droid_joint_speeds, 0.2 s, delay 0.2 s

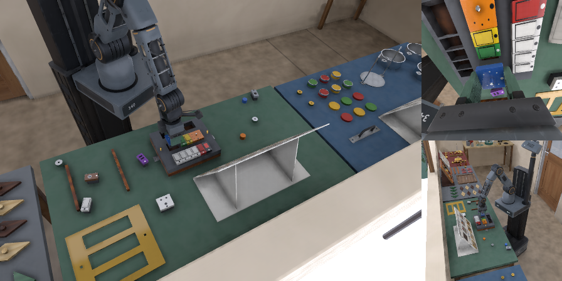R joints 10 27 128 1 26 -76, 406 -58 100, 0 1 -100, 91 -42 0, 44. Torso joints 568. Base. Camera 878 -543 919, -33 53 -78, 80 59 6

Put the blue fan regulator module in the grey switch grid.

[0.02, 0.11, -0.01, 0.00, -0.09, 0.00, 0.62, 0.000, 0.000, 0.000, 0.00]
